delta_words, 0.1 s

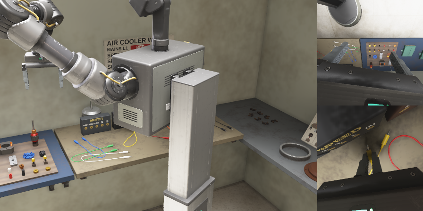R -134 931 1889, -5 98 20, 97 0 24, 11. L -415 463 1267, 0 100 0, -97 0 -22, 110. Base. Camera 969, 1 39 92, 100 -2 0

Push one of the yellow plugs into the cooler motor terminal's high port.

R left 21 up 34 near 13 tipaway 1 ccw 1 close 4 L right 0 B500500500
